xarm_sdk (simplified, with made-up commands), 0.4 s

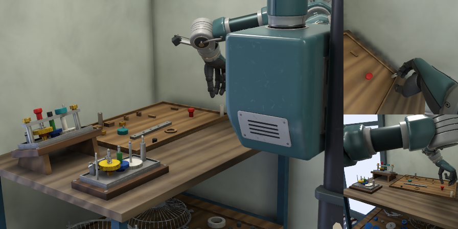R 545 -464 96, 0 0 -100, 11 -99 0, 25, tips 15 27 124, 24 66 125, 6 66 125, -10 40 66, -21 39 59. Camera -471 956 518, 62 -74 -27, -77 -64 -3
arm.set_servo_cartesian([544.5, -464.0, 96.1, -179.9, -0.1, 6.6])
arm.set_gripper_position(219)
arm.move_thumb(14.9, 26.7, 124.4)
arm.move_index(23.9, 66.4, 125.3)
arm.move_middle(6.1, 66.5, 125.2)
arm.move_ring(-9.8, 40.4, 66.0)
arm.move_little(-21.0, 38.9, 59.5)

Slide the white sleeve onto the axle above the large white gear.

arm.set_servo_cartesian([548.0, -497.6, 66.7, -180.1, -0.2, 6.7])
arm.set_gripper_position(216)
arm.move_thumb(15.1, 26.7, 124.3)
arm.move_index(23.8, 66.5, 125.3)
arm.move_middle(6.0, 66.5, 125.2)
arm.move_ring(-9.8, 40.2, 65.3)
arm.move_little(-20.8, 38.8, 59.5)
